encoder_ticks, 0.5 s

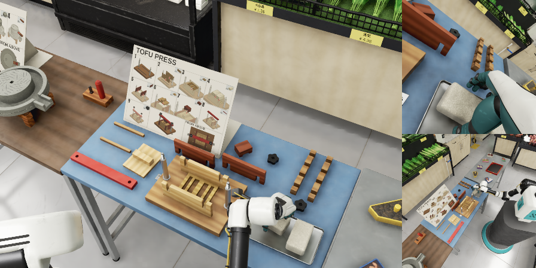R joints 13 16 99 -1 -77 29, 498 -363 38, 0 0 -100, 89 -46 0, 79, tips 15 0 125, 24 94 125, 6 94 125, -10 40 66, -22 39 60. Torso joints 357. Base. Camera -185 -304 1228, 63 14 -76, 17 -98 -4
2191,2231,3175,2032,1170,2379,79,15,0,125,24,94,125,6,94,125,-10,40,66,-22,39,60,357,0,0,2048

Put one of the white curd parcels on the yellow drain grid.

2191,2231,3175,2032,1170,2379,40,15,19,124,23,76,125,6,76,125,-10,40,66,-21,40,59,357,0,0,2048
